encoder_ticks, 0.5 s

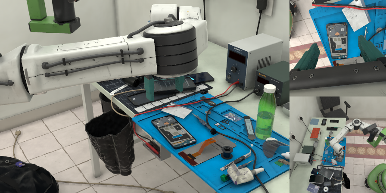R joints -14 94 -98 84 -85 82 -35, 610 448 838, 0 0 -100, 74 68 0, 94. Torso joints 281. Camera 783 -517 1362, -21 85 -48, 98 22 -4
1883,3119,930,3002,1079,2986,1650,94,281

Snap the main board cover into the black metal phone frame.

1903,3102,914,3013,1062,2969,1651,42,281
